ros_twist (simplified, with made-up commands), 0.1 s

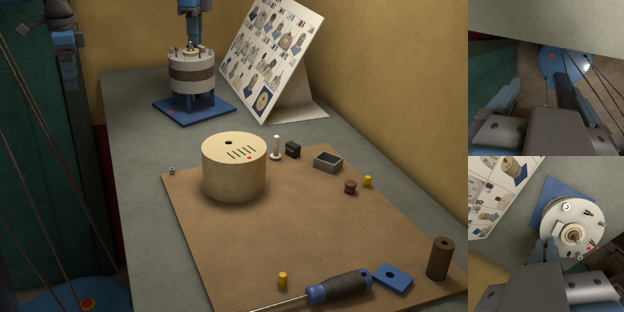R 485 261 1029, -1 0 -100, -58 -81 0, 9. L 161 211 977, 0 0 -100, 0 -100 0, 94. Base. Camera 246 -959 1406, 23 83 -51, 96 -28 -1

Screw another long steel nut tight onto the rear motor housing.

right_twist: {linear: {x: 0.005, y: -0.001, z: -0.001}, angular: {x: -0.04, y: 0.02, z: -2.04}}
right_gripper: {position: 0.000}
left_twist: {linear: {x: 0.000, y: 0.000, z: 0.000}, angular: {x: 0.00, y: 0.00, z: 0.00}}
left_gripper: {position: 0.094}
cmd_vel: {linear: {x: 0.000, y: 0.000}, angular: {z: 0.00}}
